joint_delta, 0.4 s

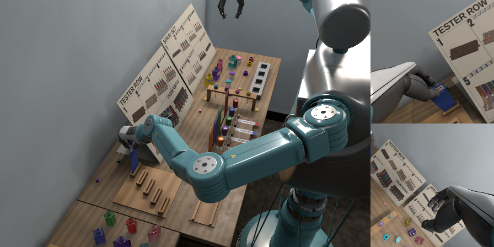R joints 78 77 -41 108 84 -85 17, 465 -401 398, 0 0 -100, 98 18 0, 36, tips 14 22 125, 24 73 126, 6 72 126. L joints 78 42 -87 86 43 -45 68, 631 202 149, 13 -21 -97, -99 -5 -12, 0, tips 15 -40 124, 24 -54 125, 6 -53 126. Torso joints 335. Base. Camera 148 934 1030, 27 -69 -67, -93 -36 0

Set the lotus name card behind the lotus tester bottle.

R499500500500500501500501t500500500i500500500m500500500 L554514497532549461485500t502492498i500502499m500504498
